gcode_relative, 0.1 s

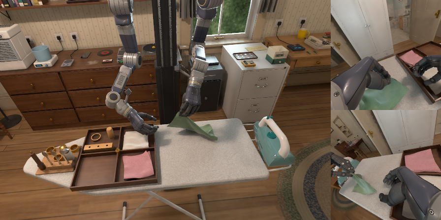R 406 -104 974, -18 85 -49, 98 10 -19, 34, tips 15 22 124, 21 71 125, 4 72 125, -13 72 122, -28 74 109. L 421 26 1040, 10 -43 -90, -99 2 -12, 0, tips 14 -37 125, 20 -50 126, 4 -49 126, -13 -47 122, -27 -49 109. Base. Camera 1123 -77 1649, -77 3 -64, 8 100 -5

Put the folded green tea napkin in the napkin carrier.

T1 G91 G1 X-0.9 Y5.8 Z-2.3 A0.6 B0.8 C0.2 S33.5
